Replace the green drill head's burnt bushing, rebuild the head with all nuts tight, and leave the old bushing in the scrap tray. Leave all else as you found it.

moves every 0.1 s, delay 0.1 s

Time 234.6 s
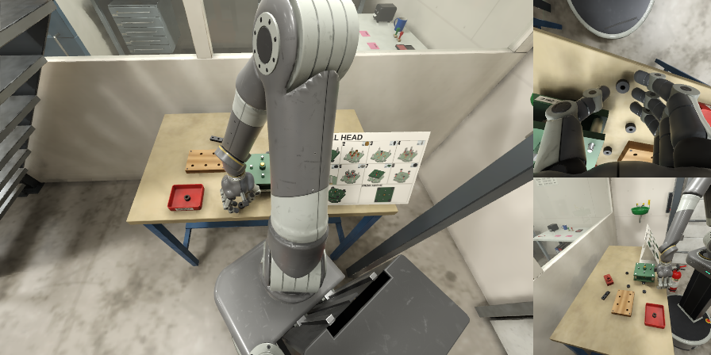C554 R473685356499600499405498470032t500470675i530526678m500526678r470525678e509529324 E464555

R499505501t500500501m500502500r500503500
R498510502
R498513502
R499514501
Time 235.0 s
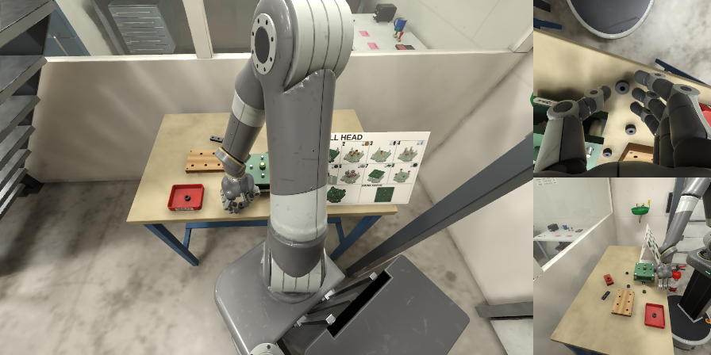C554 R472688356499600499405498470034t500470676i530527678m500527678r470527678e507531328 E464555

R500512500
R500509500t500505500i500497500m500496500r500496500
Rt500506500i500491500m500490500r500490500
R499502500
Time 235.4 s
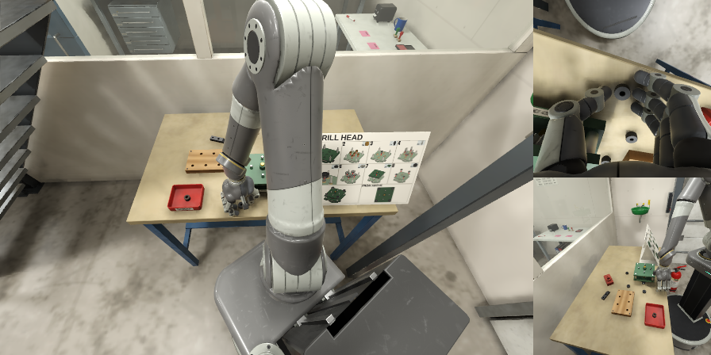C554 R472692357499600499405499470031t500471676i530526678m500526678r470526678e505533331 E464555

Rt500506500i500496500m500501500r500495500
Rt500502499i500501500m500500499r500501500
Rt500505498i500501499m500498499r500500499
Rt500507497i500499499m500495499r500499499
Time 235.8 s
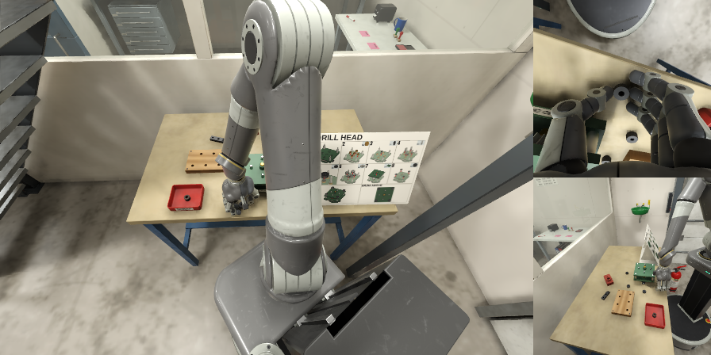C554 R472692357499600500405499470026t500474676i530521678m500523678r470520678e504533331 E464555

Rt500506498
hold
R500500500
R500495500
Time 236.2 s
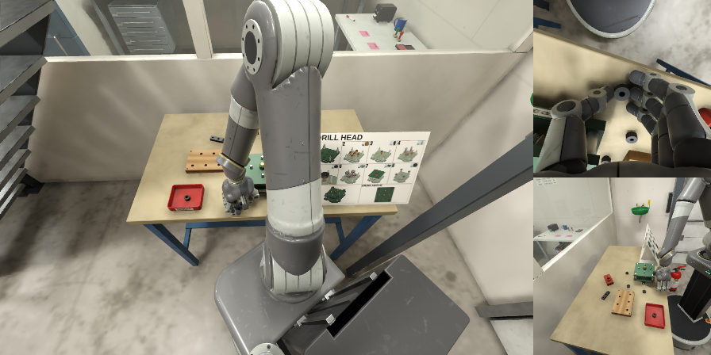C554 R472692357499600500405499470024t500475675i530519677m500522678r470519677e505533331 E464555

R500487499
R500474499
R500464500m500494498
R500457502500497500500
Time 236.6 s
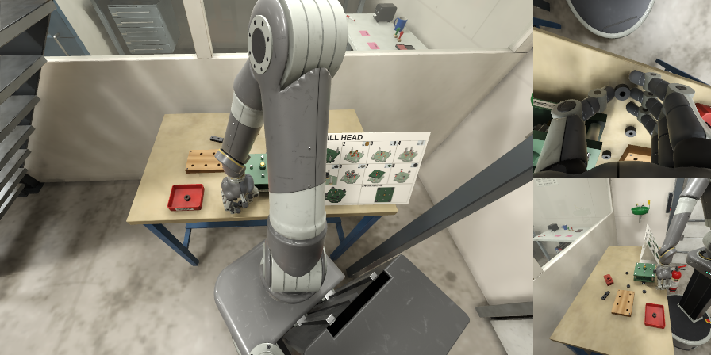C554 R472684356499600500405499470024t500476675i530519677m500523678r470519677e509528321 E464555

R501456504499492500500
R504462509499483500500
R506470514499474501500
R507477518499466501500
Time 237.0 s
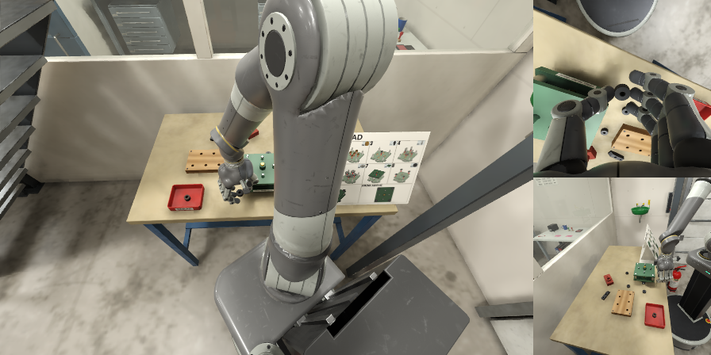C554 R473667359499600500412499452023t500476675i530519677m500523678r470519677e512523306 E464555

R508482519499462500500
R509486519499462500500
R509488519499462500500
R507492516499468500500
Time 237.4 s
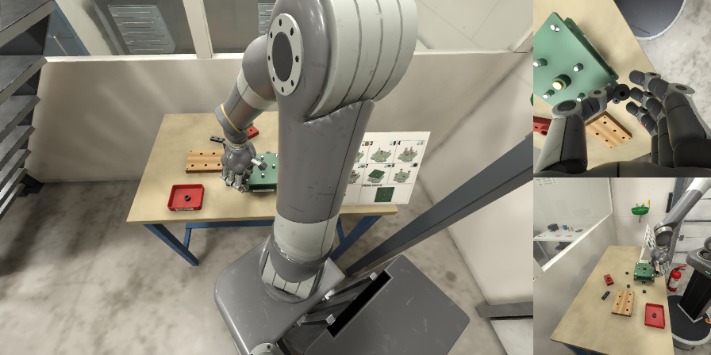C554 R477659367498600497452497413023t500476675i530519677m500523678r470519677e514523307 E464555

R504497511500479500500
R502500505500490500500
hold
R500500500
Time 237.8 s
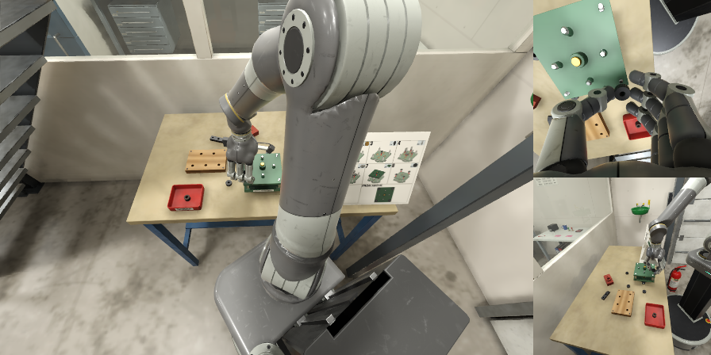C554 R479658371499600496477496403023t500476675i530519677m500523678r470519677e516524309 E464555

R500500500501500500500
hold
hold
R500505500t500504499i500499500m500493498r500499500
